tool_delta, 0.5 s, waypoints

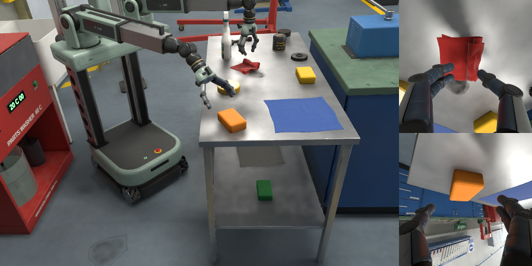R 43 661 1183, 51 67 -55, 74 0 68, 116, tips 0 -67 145, 12 66 147, -12 66 147. L 215 659 1679, -1 100 0, 83 1 55, 42, tips 0 30 146, 12 -29 146, -12 -29 146. Camera 1553, -4 57 82, 100 6 0

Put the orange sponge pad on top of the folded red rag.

R514501562503501501490t500505501i500495501m500495501 L496521568500499500501t500500500i500500500m500500500
